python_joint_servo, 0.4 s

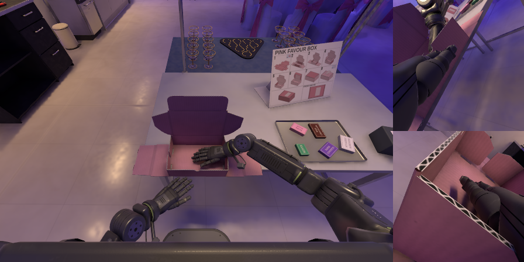R joints 30 35 -57 90 80 -54 -52, 424 -69 764, -7 10 -99, 13 99 9, 25, tips 47 87 63, 22 120 81, 4 129 86, -15 122 82, -33 103 72. L joints -40 17 -15 132 31 -42 -36, 263 73 794, 20 -20 -96, -67 68 -28, 25, tips 47 -87 62, 23 -120 81, 3 -129 86, -15 -121 82, -34 -104 71. Torso joints 753. Base. Head 0 53. Camera 122 0 1415, 60 0 -80, 0 -100 0
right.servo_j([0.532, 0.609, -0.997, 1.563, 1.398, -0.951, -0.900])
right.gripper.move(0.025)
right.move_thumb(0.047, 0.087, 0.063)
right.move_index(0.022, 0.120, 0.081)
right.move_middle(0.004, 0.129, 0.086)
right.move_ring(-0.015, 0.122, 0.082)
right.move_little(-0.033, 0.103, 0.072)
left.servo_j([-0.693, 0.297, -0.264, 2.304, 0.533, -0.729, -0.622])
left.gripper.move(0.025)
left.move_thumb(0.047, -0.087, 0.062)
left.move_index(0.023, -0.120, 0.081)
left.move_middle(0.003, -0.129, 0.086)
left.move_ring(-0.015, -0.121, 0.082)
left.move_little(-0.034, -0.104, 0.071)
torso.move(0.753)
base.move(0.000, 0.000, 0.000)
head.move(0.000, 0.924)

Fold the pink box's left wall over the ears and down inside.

right.servo_j([0.546, 0.590, -1.013, 1.518, 1.393, -0.980, -0.897])
right.gripper.move(0.010)
right.move_index(0.022, 0.121, 0.081)
right.move_middle(0.003, 0.103, 0.105)
right.move_ring(-0.015, 0.120, 0.083)
left.servo_j([-0.955, 0.759, -0.162, 2.238, 0.962, -0.138, -0.712])
left.move_ring(-0.015, -0.122, 0.082)
left.move_little(-0.033, -0.104, 0.072)
torso.move(0.752)
